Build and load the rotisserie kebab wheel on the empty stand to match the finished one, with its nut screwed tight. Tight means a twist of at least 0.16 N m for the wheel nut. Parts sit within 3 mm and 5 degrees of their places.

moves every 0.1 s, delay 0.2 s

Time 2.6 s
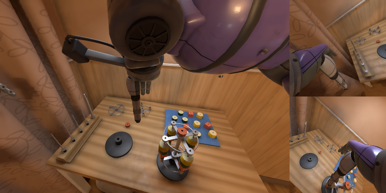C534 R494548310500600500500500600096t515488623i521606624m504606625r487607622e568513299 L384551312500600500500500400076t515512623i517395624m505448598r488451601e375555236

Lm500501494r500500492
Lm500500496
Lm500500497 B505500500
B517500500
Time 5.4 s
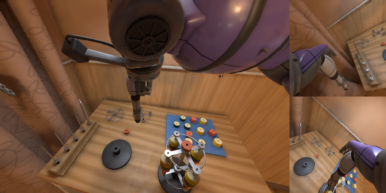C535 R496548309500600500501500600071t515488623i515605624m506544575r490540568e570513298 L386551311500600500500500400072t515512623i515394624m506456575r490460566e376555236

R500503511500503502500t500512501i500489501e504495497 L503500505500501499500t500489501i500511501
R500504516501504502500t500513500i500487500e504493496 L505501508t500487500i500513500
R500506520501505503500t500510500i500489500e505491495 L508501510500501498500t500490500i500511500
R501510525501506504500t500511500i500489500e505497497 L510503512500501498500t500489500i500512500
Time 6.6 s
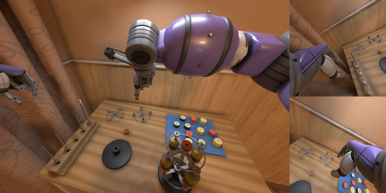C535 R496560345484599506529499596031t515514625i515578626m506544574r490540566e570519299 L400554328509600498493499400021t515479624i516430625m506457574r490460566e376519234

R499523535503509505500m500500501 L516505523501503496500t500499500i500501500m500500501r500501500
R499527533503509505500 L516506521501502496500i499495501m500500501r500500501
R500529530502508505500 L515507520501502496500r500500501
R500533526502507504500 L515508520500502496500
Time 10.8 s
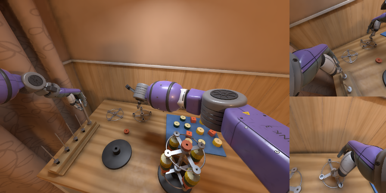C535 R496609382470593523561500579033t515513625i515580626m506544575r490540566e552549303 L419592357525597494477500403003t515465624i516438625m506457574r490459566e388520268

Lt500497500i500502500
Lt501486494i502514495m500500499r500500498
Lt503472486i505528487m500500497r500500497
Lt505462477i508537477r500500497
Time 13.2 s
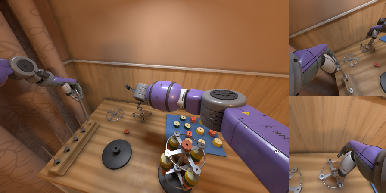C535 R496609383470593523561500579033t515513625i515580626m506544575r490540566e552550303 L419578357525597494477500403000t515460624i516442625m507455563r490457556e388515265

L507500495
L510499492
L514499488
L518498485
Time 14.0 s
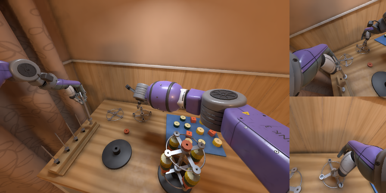C535 R496609383470593523561500579033t515513625i515580626m506544575r490540566e552549303 L429578348525597494478500403000t515460624i516442625m507455563r490457556e387509260

L529499476500501499500e509478495
L530498477e514473498
L530498477e520469500
L529498477e521471500
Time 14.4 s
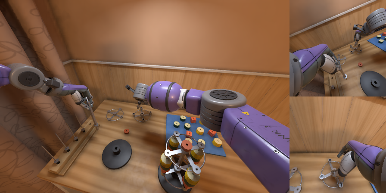C535 R496609383470593523561500579033t515513625i515580626m506544575r490540566e552550303 L442578338526597494477500403000t515459624i516442625m507455563r490457556e391499258

L529501475e518478501
L528499477e505493498
L527500479e492510499
L523503482e489515502
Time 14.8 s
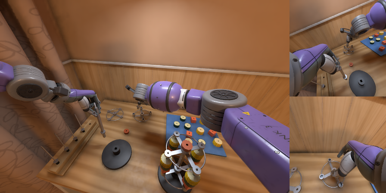C535 R496609382470593523561500579033t515513625i515580626m506544575r490540566e552549303 L452577328525597494477500403000t515459623i516442625m507455563r490457556e398489258

L519499486t507464479i508537478
L516504488
L511509490
L507509494
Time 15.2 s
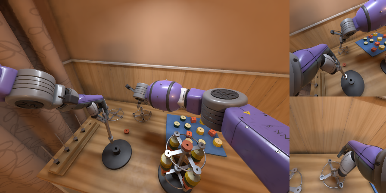C535 R497608382470593523561500579033t515513625i515580626m506544575r490540566e552549303 L464578320525597494477500403000t515459624i516442625m507455563r490457556e395494259

L504507497
hold
hold
hold
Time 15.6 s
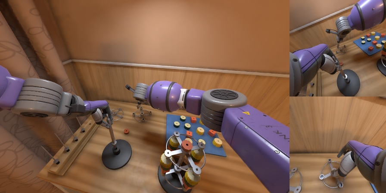C535 R496609382470593523561500579033t515513625i515580626m506544575r490540566e552549303 L467582317526596494477500403000t516459624i516442625m507455563r490457556e393498261

L500501500500499500500
L499502500501499500500
L499502499501498500500
L500502498502498500500
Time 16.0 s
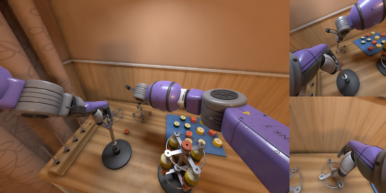C535 R496609382470593523561500579033t515513625i515580626m506544575r490540566e552549303 L466582317526597494477500403000t516459624i516442625m507455563r490457556e393499261

L500502498502498500500
L500501499502498499500
L499501499502498499500
L499501499
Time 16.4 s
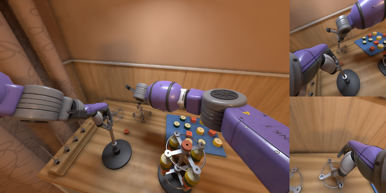C535 R496609382470593523561500579033t515513625i515580626m506544575r490540566e552549303 L466583317526597498480503402000t516459624i516442625m507455563r490457556e391502261

L500501499501499500500
hold
hold
hold
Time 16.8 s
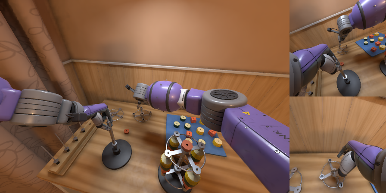C535 R496609382470593523561500579033t515513625i515580626m506544575r490540566e552549303 L466583317527596500482505402000t516459624i516442625m507455563r490457556e390504261

hold
L500500500500499501500
hold
L501501500
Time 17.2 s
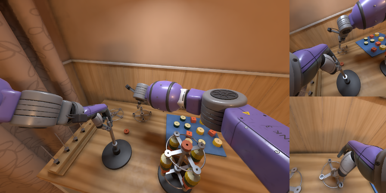C535 R496609382470593523561500579033t515513625i515580626m506544575r490540566e552549303 L466584317526596500483505402000t516459624i516442625m507455563r490457556e389504261

L500502500
L500502500
L500503500
L500504500
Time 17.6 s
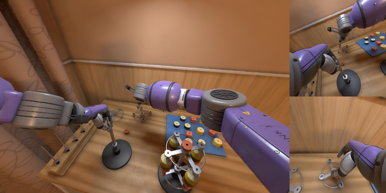C535 R496609382470593523561500579033t515513625i515580626m506544575r490540566e552549303 L466584317526597500483505402000t516459624i516442625m507455563r490457556e390505262

L500504500
L500504500
L500503500
L500504500
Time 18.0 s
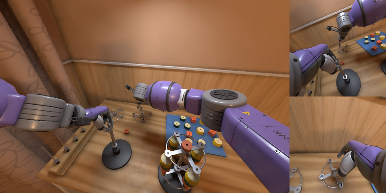C535 R496609382470593523561500579033t515513625i515580626m506544575r490540566e552549303 L466586317526597500483505402000t516459624i516442625m507455563r490457556e390506263

L500504500
L500504500
L500504500
L500505500
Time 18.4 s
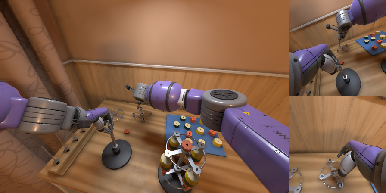C535 R496609382470593523561500579033t515513625i515580626m506544575r490540566e552549303 L466588317526597500483505402000t516459624i516442625m507455563r490457556e389508264

L500505500
L500504500
L500504499
L500503499
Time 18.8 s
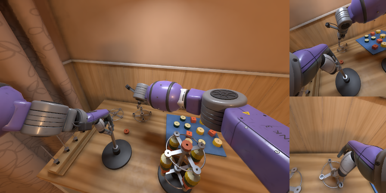C535 R496609382470593523561500579033t515513625i515580626m506544575r490540566e552549303 L466591317526597500483505402000t516459624i516442625m507455563r490457556e389509265

L500502500
L500502500
hold
L500500500t506465480i508537477
hold
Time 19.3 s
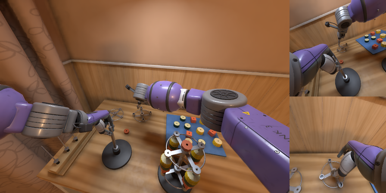C535 R496609382470593523561500579033t515513625i515580626m506544575r490540566e552549303 L466591317526597501483505402000t516459624i516442625m507455563r490457556e389510265

L500500500
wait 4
L500502500
L500504500
L500505500
hold
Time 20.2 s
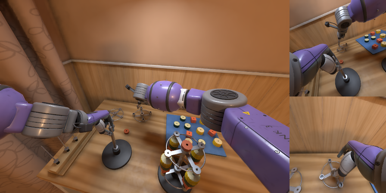C535 R496609382470593523561500579033t515513625i515580626m506544575r490540566e552549303 L466591317526597501483505402000t516460624i516442625m507455563r490457556e389510265

L499506499
hold
hold
hold
hold
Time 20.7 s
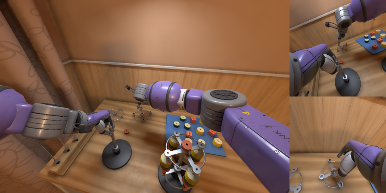C535 R496609382470593523561500579033t515513625i515580626m506544575r490540566e552550303 L466591317526597501483506402000t516459624i516442625m507455563r490457556e389511265

hold
hold
L499506500
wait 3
L500504499
L500503499
L499502500
L499501500
hold
hold
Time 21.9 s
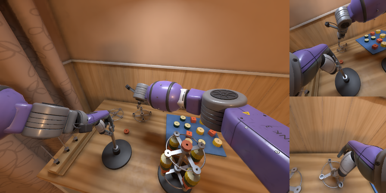C535 R496609382470593523561500579033t515513625i515580626m506544575r490540566e552549303 L466591317526597501483505402000t516460624i516442625m507455563r490457556e389510265

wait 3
L500500500
L500498500
L500498500
hold
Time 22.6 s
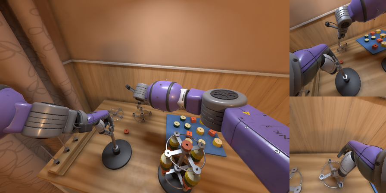C535 R496609382470593523561500579033t515513625i515580626m506544575r490540566e552549303 L466591317526597500483505402000t516460624i516442625m507455563r490457556e389510265

hold
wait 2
L500501500
L500504500
L500506500
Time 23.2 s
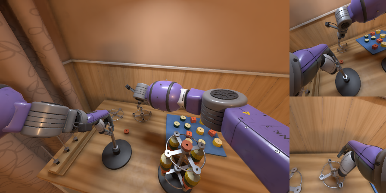C535 R496609382470593523561500579033t515513625i515580626m506544575r490540566e552549303 L466591317526597500483505402000t516460624i516442625m507455563r490457556e389510265

L499507500
L499509500
L499510499
L499510499t504463478i507536478
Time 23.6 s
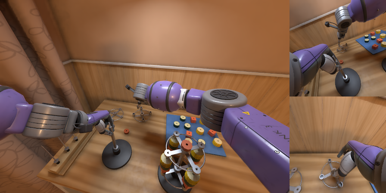C535 R496609382470593523561500579033t515513625i515580626m506544575r490540566e552549303 L466592317526597501483506402000t516460624i516442625m507455563r490457556e389511265

L499510499
L499510499
hold
hold
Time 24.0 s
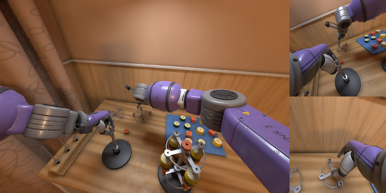C535 R496609382470593523561500579033t515513625i515580626m506544575r490540566e552550304 L466592317526596501483506402000t517459623i516441625m507455563r490457556e389511266

L499510500
hold
L499510499
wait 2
L499505499t503472486i505529486
L499500499t501490496i502511496
L500500499t500501500i500499500
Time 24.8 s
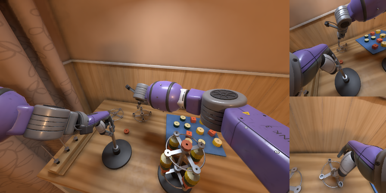C535 R496609382470593523561500579033t515513625i515580626m506544575r490540566e552550304 L466592317526596501483506402000t517459623i516441625m507455563r490457556e389511266

Lt500501500i500499500
L500500500t500501500i499499500
Lt500501500i500499500
Lt500507500i500495500m500500502r500501502
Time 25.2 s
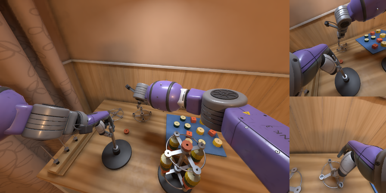C535 R496608382470593523561500579033t515513625i515580626m506544575r490540566e552549303 L466592316526597501483505402000t516462624i516439625m507455563r490457556e389511265

L500501500t499515500i499489500m500500504r500501505
Lt499512500i499491500m500500505r500502506
Li499497500m500500506r500501506
Rt500503500i500497500 L499500500i500502500m500500506r500501505
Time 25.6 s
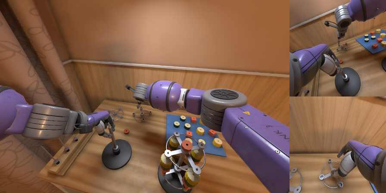C535 R496608382470593523561500579033t515513625i515580626m506544575r490540566e552549303 L466592316526597500483505402013t516472624i516431625m507455566r490458559e389511265

R500503500t500505500i500495500m500500499 L497497501m500501505
R501504500t501518497i501483497m500500497r500501498 L493493502t500500501m500500502
R501505500t500501500i500498500m499500500r500501500 L489489502m500500501r500500501
R500506500t499497500i499504500m500500501 L486485503m499500501
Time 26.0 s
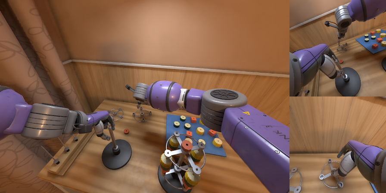C535 R496609382470593523561500579030t515515625i515577626m506544574r490540566e552550303 L466591317526597501483505402017t515475624i515431625m507456572r490460565e389510264

R500509500t499493501i499508501r500500501 L482483506499501500500
R500510500 L479483508499503500500
R500509500 L480487509499504500500
R500506500 L484493508499505501500
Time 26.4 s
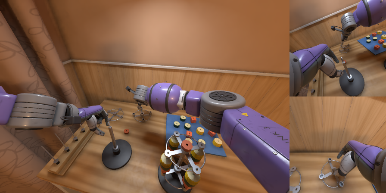C535 R497612383470593523561500579027t515517624i515576625m506544574r490541566e551552303 L458584319526597500482504402017t515475625i516431625m506456574r490460566e387503255

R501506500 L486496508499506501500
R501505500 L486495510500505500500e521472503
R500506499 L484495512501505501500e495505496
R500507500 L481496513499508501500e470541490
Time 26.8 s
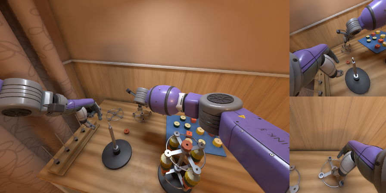C535 R497615382470593523561500579027t515517624i515576625m506544574r490541566e551553303 L451581322525597496474503403017t515475625i516431625m506456574r490460566e394492254

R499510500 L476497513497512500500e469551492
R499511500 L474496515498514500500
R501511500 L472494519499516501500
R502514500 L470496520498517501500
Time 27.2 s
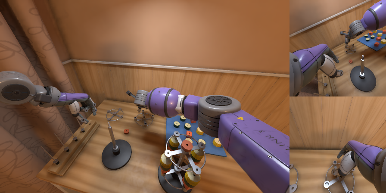C535 R496618382470593523561500580027t515517624i515576625m506544574r490541566e550555302 L442578328524597492461502408016t515475625i516431625m506456574r490460566e382510251

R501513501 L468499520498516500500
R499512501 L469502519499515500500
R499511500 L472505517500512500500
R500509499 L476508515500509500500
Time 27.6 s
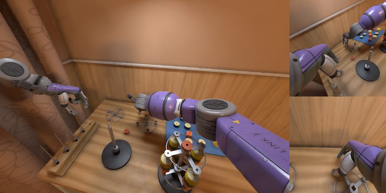C535 R497623382470593523561500579027t515517624i515576625m506544574r490541566e548558301 L428577336521596484441499420016t515475625i516431625m506456574r490460566e383517258

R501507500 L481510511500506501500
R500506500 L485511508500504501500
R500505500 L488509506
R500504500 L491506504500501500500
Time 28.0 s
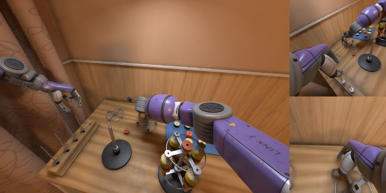C535 R497627382470593523561500579027t515517624i515576625m506544574r490541566e547559301 L419580342519596481431499428016t515475625i516431625m506456574r490460566e386520265

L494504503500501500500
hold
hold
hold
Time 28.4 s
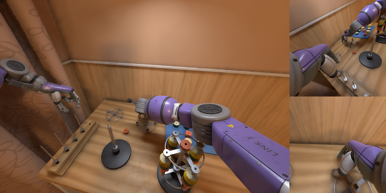C535 R497628382470593523561500579027t515517624i515576625m506544574r490541566e546560301 L416582344518597481429499429016t515475625i516431625m506456574r490460566e385521267

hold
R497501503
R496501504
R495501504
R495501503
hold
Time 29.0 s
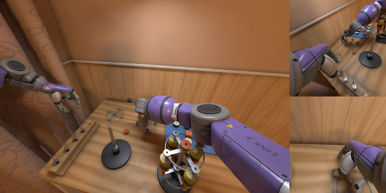C535 R496628383470593523561500579027t515517624i515576625m506544574r490541566e545560301 L416582344518597481429499429016t515475625i516431625m506456574r490460566e386521267

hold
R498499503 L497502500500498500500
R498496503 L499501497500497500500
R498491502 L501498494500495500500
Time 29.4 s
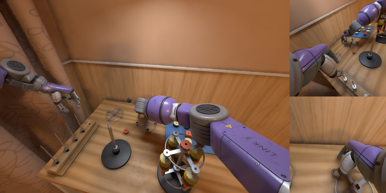C535 R496628383470593523561500579027t515517624i515576625m506544574r490541566e545560301 L416582343518597481430499429016t515475625i516431625m506456574r490460566e385521266

R497487500 L503496490500493500500
R498483498 L505495486500490500500
R499482497 L508495484500489500500
R500483498 L509496483500488500500
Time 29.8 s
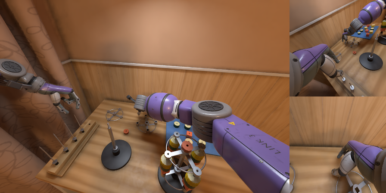C535 R496622382470593523561500580027t515517624i515576625m506544574r490541566e547557301 L418581338520597483438499422016t515475625i516431625m506456574r490460566e383519258

R500484500 L508497480500487500500
R500486500 L501498476500486500500
R500488499 L494500474500486500500
R500491500 L489502473500486500500
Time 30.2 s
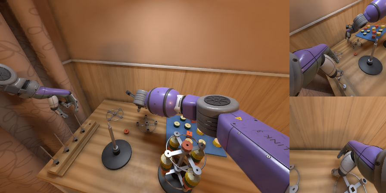C535 R496616382470593523561500579027t515517624i515576625m506544574r490541566e550553302 L421579330522597487454499411016t515475625i516431625m506456574r490460566e378521246

R500495500 L488502474499486500500
L488503475499486500500e499568469
L486502476500486500500e506560474
L485503476499487500500e510548475
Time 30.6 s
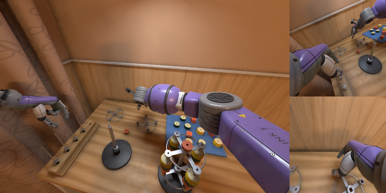C535 R496613383470593523561500579027t515517624i515576625m506544574r490541566e551551303 L417580319525597493474499403016t515475625i516431625m506456574r490460566e374546230

R500500500 L485504476499488501500e511536478
R500498501 L486501478499489501500
L487504479498490501500
L490500484499492501500
